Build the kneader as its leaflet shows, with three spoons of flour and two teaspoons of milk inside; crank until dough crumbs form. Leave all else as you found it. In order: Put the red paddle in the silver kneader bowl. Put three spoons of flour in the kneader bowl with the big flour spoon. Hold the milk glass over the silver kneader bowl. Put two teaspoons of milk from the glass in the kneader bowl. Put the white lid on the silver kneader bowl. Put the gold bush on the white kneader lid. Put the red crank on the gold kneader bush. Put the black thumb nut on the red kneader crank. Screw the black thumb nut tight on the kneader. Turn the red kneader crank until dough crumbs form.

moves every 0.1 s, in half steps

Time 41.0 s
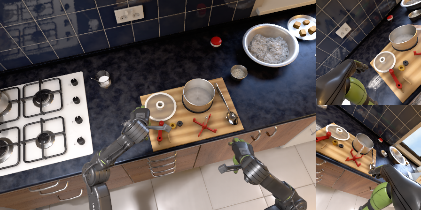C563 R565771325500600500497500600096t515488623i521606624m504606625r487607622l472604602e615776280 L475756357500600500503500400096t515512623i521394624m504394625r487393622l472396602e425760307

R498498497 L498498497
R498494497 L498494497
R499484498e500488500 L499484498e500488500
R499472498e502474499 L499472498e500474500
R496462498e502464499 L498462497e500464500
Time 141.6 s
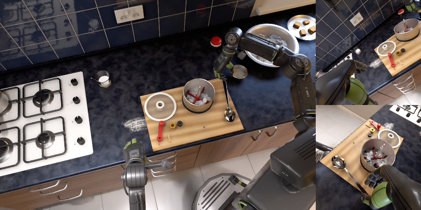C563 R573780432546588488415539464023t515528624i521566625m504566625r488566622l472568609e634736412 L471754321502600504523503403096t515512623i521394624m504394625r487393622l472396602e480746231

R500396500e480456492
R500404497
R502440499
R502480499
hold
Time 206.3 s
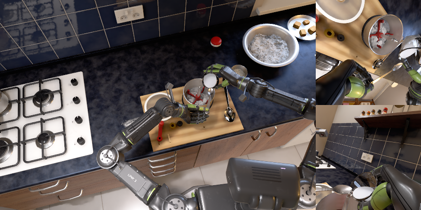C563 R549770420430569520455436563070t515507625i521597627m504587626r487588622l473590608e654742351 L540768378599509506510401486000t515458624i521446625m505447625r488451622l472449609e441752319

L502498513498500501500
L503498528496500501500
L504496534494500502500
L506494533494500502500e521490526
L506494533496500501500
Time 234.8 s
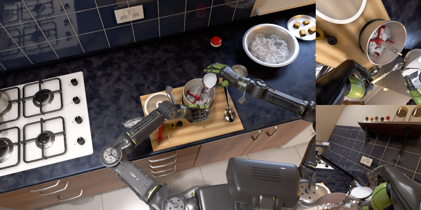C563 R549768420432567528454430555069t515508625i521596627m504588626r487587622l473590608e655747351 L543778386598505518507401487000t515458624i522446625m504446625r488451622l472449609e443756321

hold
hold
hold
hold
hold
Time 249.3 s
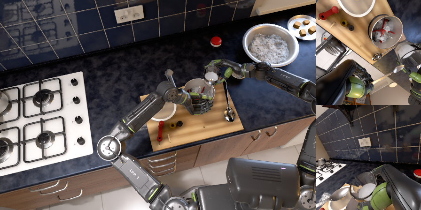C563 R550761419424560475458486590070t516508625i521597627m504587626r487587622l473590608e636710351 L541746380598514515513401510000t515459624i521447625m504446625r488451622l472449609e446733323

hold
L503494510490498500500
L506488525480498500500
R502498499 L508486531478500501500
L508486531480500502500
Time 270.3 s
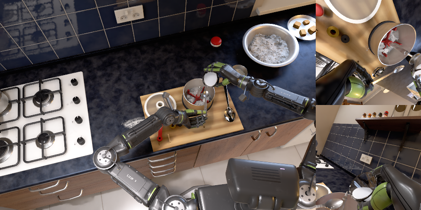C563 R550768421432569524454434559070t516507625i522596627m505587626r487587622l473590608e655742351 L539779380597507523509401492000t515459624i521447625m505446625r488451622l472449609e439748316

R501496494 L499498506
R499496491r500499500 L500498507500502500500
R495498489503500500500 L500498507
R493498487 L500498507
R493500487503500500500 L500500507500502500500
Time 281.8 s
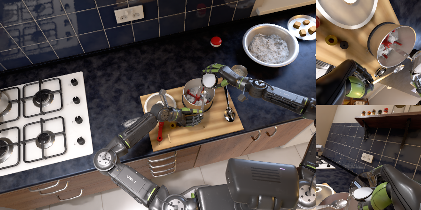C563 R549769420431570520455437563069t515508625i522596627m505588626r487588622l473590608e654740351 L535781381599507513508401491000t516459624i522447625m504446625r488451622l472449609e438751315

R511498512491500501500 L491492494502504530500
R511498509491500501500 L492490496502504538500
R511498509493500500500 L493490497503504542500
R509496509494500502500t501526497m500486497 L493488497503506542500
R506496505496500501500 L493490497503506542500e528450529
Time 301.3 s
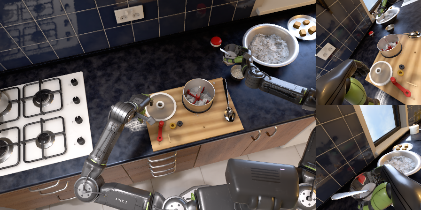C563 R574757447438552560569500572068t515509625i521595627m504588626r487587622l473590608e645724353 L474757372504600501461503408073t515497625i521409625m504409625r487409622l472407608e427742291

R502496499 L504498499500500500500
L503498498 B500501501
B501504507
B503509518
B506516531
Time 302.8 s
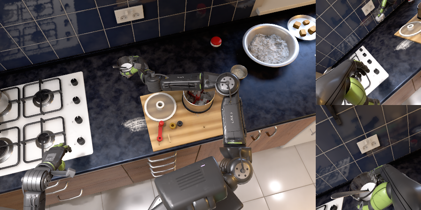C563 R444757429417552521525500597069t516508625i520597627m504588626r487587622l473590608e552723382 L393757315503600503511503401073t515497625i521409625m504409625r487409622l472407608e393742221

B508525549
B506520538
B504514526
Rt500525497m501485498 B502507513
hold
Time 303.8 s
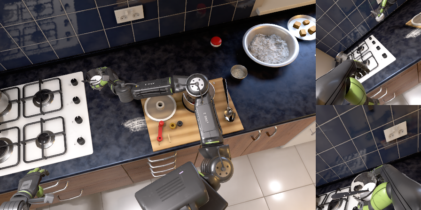C563 R414757415415552511512500599069t515508625i520597627m504588626r487587622l473590608e528724382 L379757295503600503523503403073t515497625i521409625m504409625r487409622l472407608e390742201

hold
hold
R503500505
R501520529500504500500
R498542556500508500500
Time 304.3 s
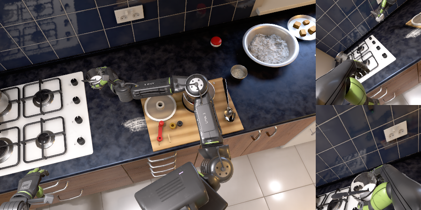C563 R414759418415552511513500599069t515508625i520597627m504588626r487587622l473590608e527725382 L379757294503600503523503403073t515497625i521409625m504409625r487409622l472407608e390742201

R497554568500510500500e476554507
R497554568501512502500
R497556568501512502500
R497554564500510500500
R498556556500508500500
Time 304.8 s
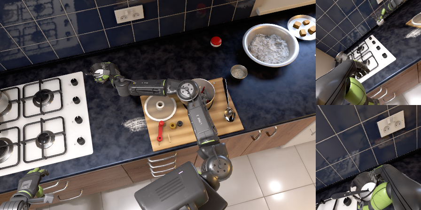C563 R413775437417552520523500597069t515508625i520597627m504588626r487587622l473590608e519738383 L379757295503600503523503403073t515497625i521409625m504409625r487409622l472407608e390742201

R498556546501508502500
R500558532
R500560517
R501562509e484560492
R501558504e486566490
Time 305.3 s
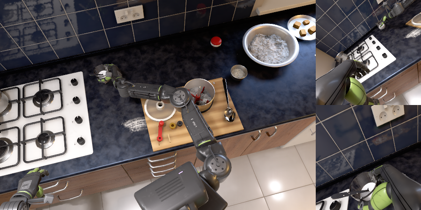C563 R412793445417552522526499597069t515508625i520597627m504588626r487587622l473590608e513752381 L379757295503600503523503403073t515497625i521409625m504409625r487409622l472407608e390742201

R503544505500502500500e492550489
R504528502
R503516500
R502512499
R503510500
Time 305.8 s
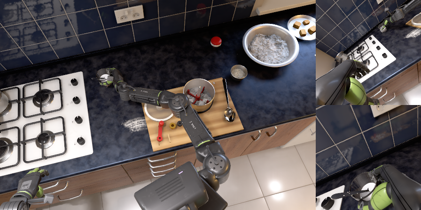C563 R412802446418552523526499596069t515508625i520597627m504588626r487587622l473590608e512760379 L379757295503600503523503403073t515497625i521409625m504409625r487409622l472407608e390742201

R506510501
R504506499
hold
hold
R502498499i501494501
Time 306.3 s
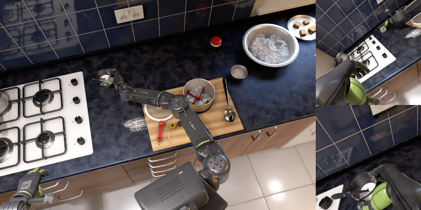C563 R412804446418552523526499596069t515508625i520597627m504588626r487587622l473590608e511761379 L379757295503600503523503403073t515497625i521409625m504409625r487409622l472407608e390742201

R503500498
hold
R504500499
hold
hold
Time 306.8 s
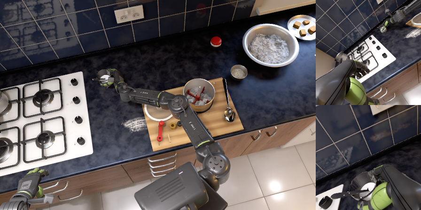C563 R412804446417552523526499596068t516509625i521595627m504588626r487587622l473590608e511761379 L379757294503600503523503403073t515497625i521409625m504409625r487409622l472407608e390742201

R503500500t500513499i500498500m500492499
Rt499500500i499500500m500499500r500500501
Rt500498500i500502500m500502500r500502500l500502500
Rt500496500i500504499m500504500r500505500l500503499
Rt499487500i500505499m500515500r500513499l500512494
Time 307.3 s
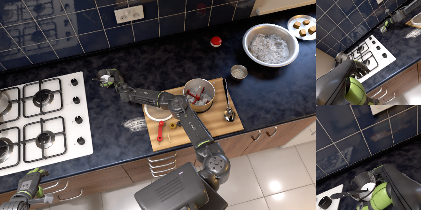C563 R412804446418552523526499596074t516505625i521598627m504590626r487589622l472592608e511761379 L379757295503600503523503403073t515497625i521409625m504409625r487409622l472407608e390742201

Rt499480497i500506498m500517499r500515500l500512494
Rt500486497i500509497m500512499l500508496
Rt500494498i500506498m500504499r500507500
hold
hold
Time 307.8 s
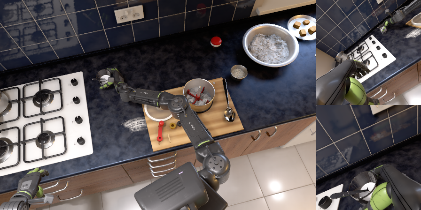C563 R412804446418552523526499596096t515488623i521604625m504606625r487607622l473603603e511761379 L379757295503600503523503403073t515497625i521409625m504409625r487409622l472407608e390742201

hold
hold
hold
hold
hold
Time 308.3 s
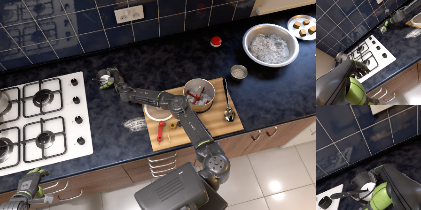C563 R412804446418552523526499596096t515488623i521604625m504606625r487607622l473603603e511761379 L379757295503600503523503403073t515497625i521409625m504409625r487409622l472407608e390742201

hold
hold
hold
hold
hold
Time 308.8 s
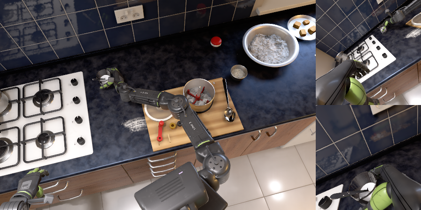C563 R412804446418552523526499596096t515488623i521604625m504606625r487607622l473603603e511761379 L379757295503600503523503403073t515497625i521409625m504409625r487409622l472407608e390742201

hold
hold
hold
hold
hold
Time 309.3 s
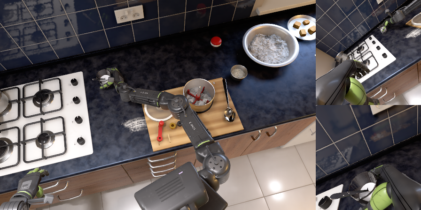C563 R412804446418552523526499596096t515488623i521604625m504606625r487607622l473603603e511761379 L379757295503600503523503403073t515497625i521409625m504409625r487409622l472407608e390742201

hold
hold
hold
hold
hold
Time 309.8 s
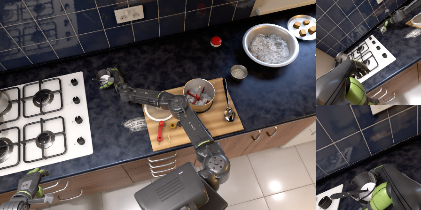C563 R412804446418552523526499596096t515488623i521604625m504606625r487607622l473603603e511761379 L379757295503600503523503403073t515497625i521409625m504409625r487409622l472407608e390742201

hold
hold
hold
hold
hold
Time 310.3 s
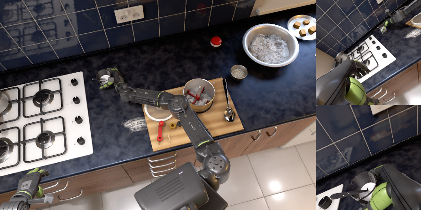C563 R412804446418552523526499596096t515488623i521604625m504606625r487607622l473603603e511761379 L379757295503600503523503403073t515497625i521409625m504409625r487409622l472407608e390742201

hold
hold
hold
hold
hold
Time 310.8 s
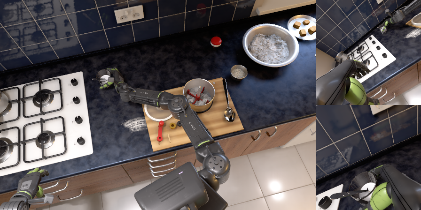C563 R412804446418552523526499596096t515488623i521604625m504606625r487607622l473603603e511761379 L379757295503600503523503403073t515497625i521409625m504409625r487409622l472407608e390742201

hold
hold
hold
hold
hold
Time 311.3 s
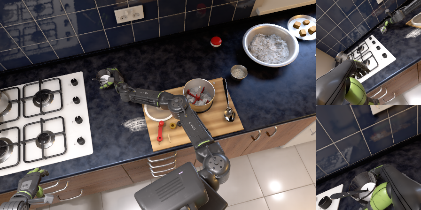C563 R412804446418552523526499596096t515488623i521604625m504606625r487607622l473603603e511761379 L379757295503600503523503403073t515497625i521409625m504409625r487409622l472407608e390742201

hold
hold
hold
hold
hold
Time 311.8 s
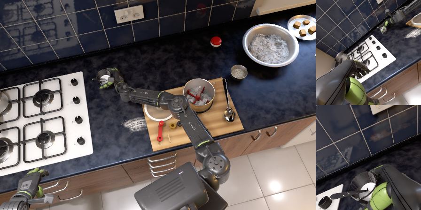C563 R412804446418552523526499596096t515488623i521604625m504606625r487607622l473603603e511761379 L379757295503600503523503403073t515497625i521409625m504409625r487409622l472407608e390742201

hold
hold
hold
hold
hold
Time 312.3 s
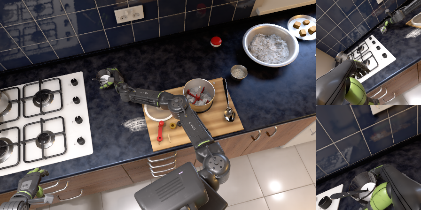C563 R412804446418552523526499596096t515488623i521604625m504606625r487607622l473603603e511761379 L379757295503600503523503403073t515497625i521409625m504409625r487409622l472407608e390742201

hold
hold
hold
hold
hold
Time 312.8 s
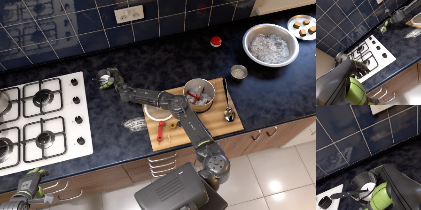C563 R412804446418552523526499596096t515488623i521604625m504606625r487607622l473603603e511761379 L379757295503600503523503403073t515497625i521409625m504409625r487409622l472407608e390742201

hold
hold
hold
hold
hold
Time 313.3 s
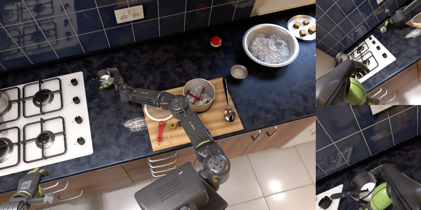C563 R412804446418552523526499596096t515488623i521604625m504606625r487607622l473603603e511761379 L379757295503600503523503403073t515497625i521409625m504409625r487409622l472407608e390742201

hold
hold
hold
hold
hold
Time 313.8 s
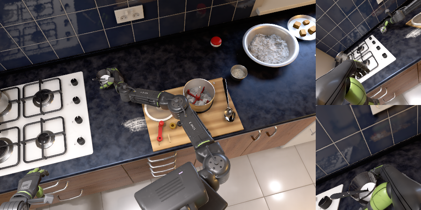C563 R412804446418552523526499596096t515488623i521604625m504606625r487607622l473603603e511761379 L379757295503600503523503403073t515497625i521409625m504409625r487409622l472407608e390742201

hold
hold
hold
R518484494
R535472490
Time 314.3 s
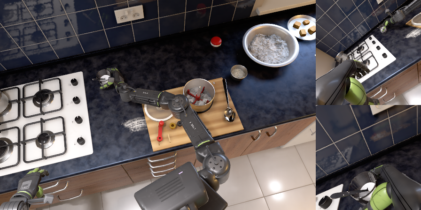C563 R413803445418552523526499596096t515488623i521604625m504606625r487607622l473603603e513761380 L379757295503600503523503403073t515497625i521409625m504409625r487409622l472407608e390742201

R543464491
R545462490
R549456489
R552450487
R550442487
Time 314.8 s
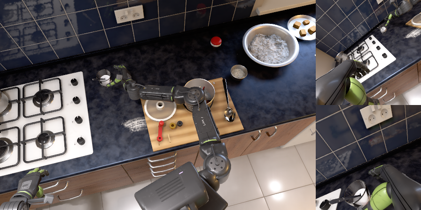C563 R425792442418552523527499596096t515488623i521604625m504606625r487607622l473603603e530755385 L379757295503600503523503403073t515497625i521409625m504409625r487409622l472407608e390742201

R545430487
R543420489
R544414486500498497500e549454507
R553422467501488477500e553440502 Le500498503
R562438449501478457500e556438496
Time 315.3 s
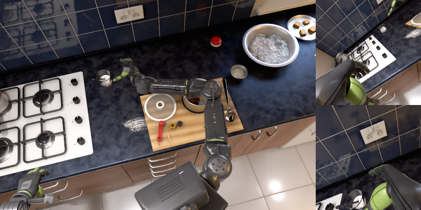C563 R438772437421557521523497597096t515488623i521604625m504606625r487607622l473603603e545743387 L379757295503600503523503403073t515497625i521409625m504409625r487409622l472407608e390741201

R566450441501468450500e556444492
R564458442501460450500e553454489
R561464444502456454500e548464488
R555470446503452459500e545472487
R552476448506448464500
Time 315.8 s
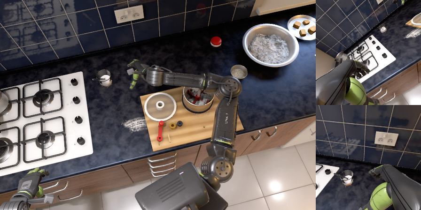C563 R456762420449586498485493599096t515488623i521604625m504607625r487607622l473603603e560731383 L379757295503600503523503403073t515497625i521409625m504409625r487409622l472407608e390742202

R549476452508446467500
R549478452509446471500
R547480452510444476500
R546484455511444477500
R545486456513442481500
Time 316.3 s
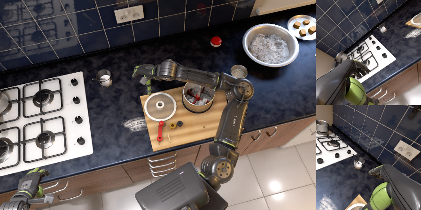C563 R469758407477597488436495577096t515488623i521604625m504607625r487607622l473603603e570731380 L379757295503600503523503403073t515497625i521409625m504409625r487409622l472407608e390742202

R543486457516442484500
R543490457517442486500
R542494455518442487500
R540498459517446490500
R524498475511466495500e517502493
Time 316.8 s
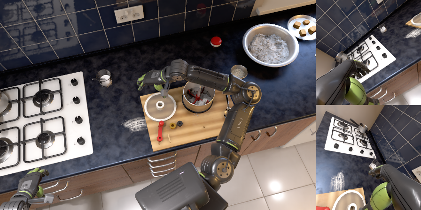C563 R481756395495600497405496532096t515488623i521604625m504607625r487607622l473603603e577734378 L379757295503600503523503403073t515497625i521409625m504409625r487409622l472407608e390742202

Re505494497
R502498499
hold
hold
hold
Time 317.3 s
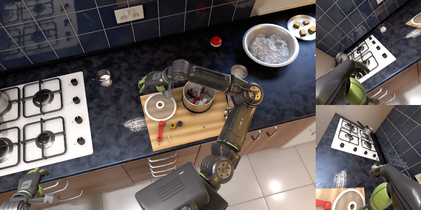C563 R482756394496600498404497527096t515488623i521604625m504607625r487607622l473603603e578733377 L379757295503600503523503403073t515497625i521409625m504409625r487409622l472407608e390742202

hold
hold
hold
hold
hold
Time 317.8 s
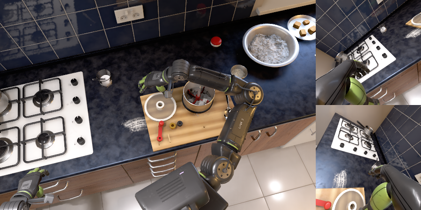C563 R482756394496600498404497527096t515488623i521604625m504607625r487607622l473603603e578733377 L379757295503600503523503403073t515497625i521409625m504409625r487409622l472407608e390742202

hold
hold
hold
hold
hold
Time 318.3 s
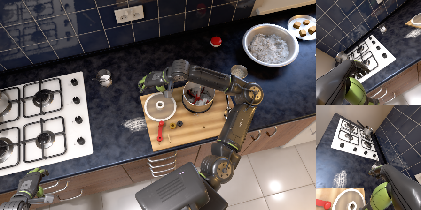C563 R482756394496600498404497528096t515488623i521604625m504607625r487607622l473603603e578733377 L379757295503600503523503403073t515497625i521409625m504409625r487409622l472407608e390742202

hold
hold
hold
hold
hold
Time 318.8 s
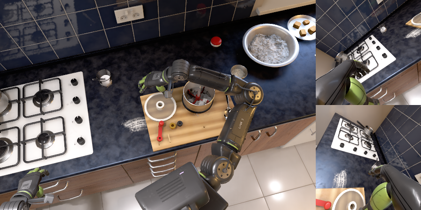C563 R482756394496600498404497527096t515488623i521604625m504607625r487607622l473603603e578733377 L379757295503600503523503403073t515497625i521409625m504409625r487409622l472407608e390742202

hold
hold
hold
hold
hold
